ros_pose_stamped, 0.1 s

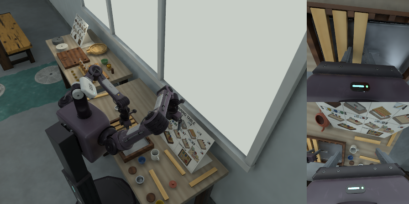R 463 -297 315, 0 0 -100, 0 -100 0, 110. L 378 66 53, 0 1 -100, -28 -96 -1, 37. Base. Camera -346 -873 1440, 54 49 -69, 67 -75 -1
right_pose: {position: {x: 0.4626, y: -0.2975, z: 0.3147}, orientation: {x: 1.000, y: 0.000, z: 0.001, w: 0.001}}
right_gripper: {position: 0.1100}
left_pose: {position: {x: 0.3783, y: 0.0660, z: 0.0528}, orientation: {x: -0.990, y: 0.141, z: 0.000, w: 0.004}}
left_gripper: {position: 0.0369}
base: {forward: 0.0000, left: 0.0000, turn_left: 0.000}

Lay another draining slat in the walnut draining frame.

right_pose: {position: {x: 0.4624, y: -0.2974, z: 0.3147}, orientation: {x: 1.000, y: 0.000, z: 0.001, w: 0.001}}
left_pose: {position: {x: 0.3785, y: 0.0662, z: 0.0576}, orientation: {x: -0.990, y: 0.141, z: 0.000, w: 0.004}}
left_gripper: {position: 0.0439}
base: {forward: 0.0001, left: -0.0001, turn_left: 0.000}
